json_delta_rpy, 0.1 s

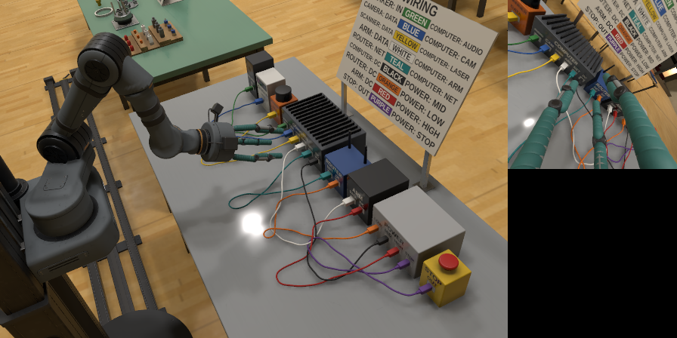R 610 -6 164, 91 -1 -42, 42 -1 91, 60. Base. Camera 241 -908 963, 23 70 -67, 90 -42 -12

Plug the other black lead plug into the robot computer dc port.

{"done": true}
